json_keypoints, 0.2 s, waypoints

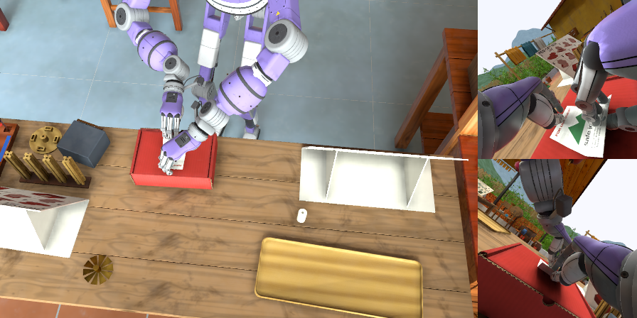R 569 53 885, 62 17 -76, 72 25 65, 1, tips 15 40 124, 21 56 125, 4 55 125, -12 51 120. L 663 75 874, 32 -21 -93, -78 50 -38, 2, tips 15 -39 124, 21 -56 125, 4 -57 125, -13 -58 122. Base. Camera 1214 542 2142, -45 -19 -88, -36 93 -2
{"right": {"points": [494.2, 32.4, 976.1, 561.7, 50.0, 877.9, 576.5, 55.1, 891.1], "thumb": [15.3, 40.3, 124.5], "index": [20.7, 56.2, 124.8], "middle": [4.2, 55.4, 125.4], "ring": [-11.6, 51.0, 120.3]}, "left": {"points": [625.1, 99.5, 985.5, 654.3, 80.2, 870.2, 671.8, 69.1, 878.7], "thumb": [15.4, -39.3, 123.5], "index": [21.1, -56.4, 125.1], "middle": [4.0, -57.1, 125.4], "ring": [-12.7, -57.6, 122.0]}, "base": [0.0, 0.0, 0.000]}

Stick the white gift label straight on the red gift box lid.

{"right": {"points": [495.0, 32.4, 976.1, 555.2, 47.4, 871.4, 584.5, 57.6, 897.6], "thumb": [15.3, 25.3, 123.5], "index": [20.7, 67.2, 124.8], "middle": [4.2, 66.4, 125.4], "ring": [-11.6, 63.0, 121.3]}, "left": {"points": [624.9, 99.3, 981.3, 650.5, 82.4, 864.3, 674.7, 66.8, 876.0], "thumb": [14.4, -30.3, 125.5], "index": [21.1, -56.5, 125.1], "middle": [4.1, -57.3, 125.2]}, "base": [-0.1, 0.0, 0.000]}
